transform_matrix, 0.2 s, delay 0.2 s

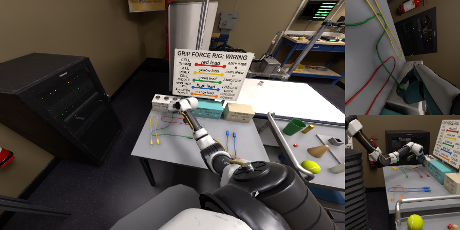R 608 -369 49, 47 -33 -82, 59 81 1, 0, tips 19 38 123, 16 58 125, 7 45 63, -10 43 56, -22 42 50. Base. Camera 67 -42 650, 61 -35 -71, -50 -87 1
matrix: -0.657 0.586 0.475 0.608 0.484 0.810 -0.330 -0.369 -0.578 0.013 -0.816 0.049; gripper: 0.000; thumb: 0.019 0.038 0.123; index: 0.016 0.058 0.125; middle: 0.007 0.045 0.063; ring: -0.010 0.043 0.056; little: -0.022 0.042 0.050
base: 0.000 0.000 0.000

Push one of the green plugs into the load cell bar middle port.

matrix: -0.656 0.590 0.472 0.605 0.484 0.808 -0.337 -0.367 -0.579 0.008 -0.815 0.049; thumb: 0.019 0.037 0.123; index: 0.016 0.059 0.125; middle: 0.007 0.045 0.062
